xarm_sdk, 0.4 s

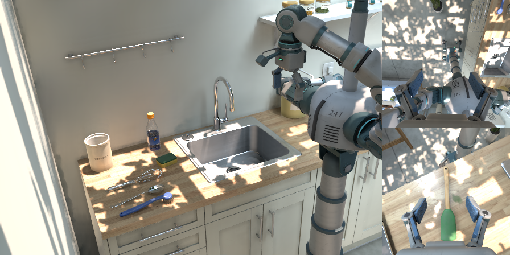R -386 -416 109, 21 51 -83, 92 -39 -1, 84. L 356 138 642, 0 0 -100, 0 -100 0, 96. Base. Camera 998 1028 1120, -31 -82 -47, -92 38 -6
right.set_servo_cartesian([-385.9, -416.4, 108.8, -179.2, -33.8, 66.3])
right.set_gripper_position(744)
left.set_servo_cartesian([355.5, 138.1, 641.5, -179.9, 0.0, 0.0])
left.set_gripper_position(850)
base.move(0.0, 0.0, 0.0)

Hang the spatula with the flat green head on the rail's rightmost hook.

right.set_servo_cartesian([-369.5, -383.4, 49.1, -179.1, -33.9, 66.6])
left.set_servo_cartesian([355.6, 138.1, 641.4, -180.0, 0.0, 0.0])
base.move(-0.1, 0.1, 0.0)
